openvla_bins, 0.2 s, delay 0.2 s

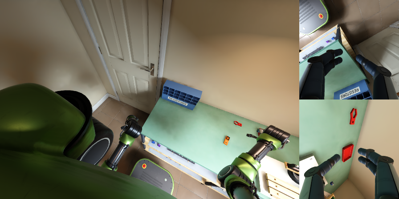R 783 261 710, 60 3 80, 15 -99 -8, 44, tips 0 -31 145, 12 30 147, -12 30 147. L -108 194 778, 7 39 92, -47 -80 37, 32, tips 0 26 145, 12 -24 146, -12 -24 146. Base. Camera 1655, 0 -61 -79

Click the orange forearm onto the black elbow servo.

104 133 138 99 98 99 89 128 128 128 128 128 128 128 128 128 128 128 128 128 128 128 65 128 128 128 128 128 128 128 128 128 128 128 128
